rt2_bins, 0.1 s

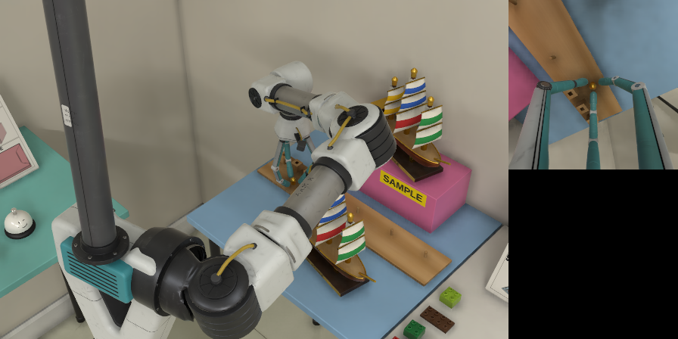R 651 21 26, 0 0 -100, -26 97 0, 25, tips 0 -19 199, 16 9 200, -16 10 199. Base. Camera -501 -653 1230, 62 43 -66, 53 -84 -4

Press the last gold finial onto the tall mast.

0 128 128 128 128 128 128 218 128 128 128 128 128 128 128 128 128 128 128 128
